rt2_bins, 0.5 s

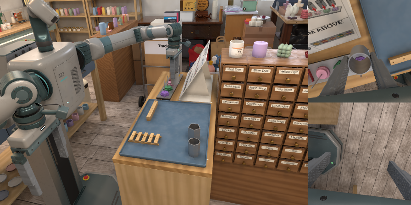R 306 -471 238, 0 0 -100, 0 -100 0, 128. L 562 385 166, 0 0 -100, -25 -97 0, 46. Camera 703 -872 715, -18 85 -50, 98 18 -6

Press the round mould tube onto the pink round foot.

0 128 128 128 128 128 128 0 107 216 148 128 128 128 183
